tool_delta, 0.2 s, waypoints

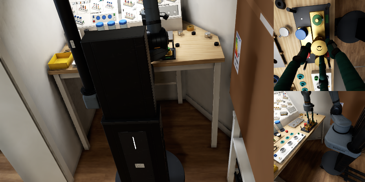R -6 711 1394, 0 100 0, 52 0 -85, 49. Base. Camera 1632, -9 60 79, 99 15 0

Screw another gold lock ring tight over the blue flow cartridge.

R500500500500500500495
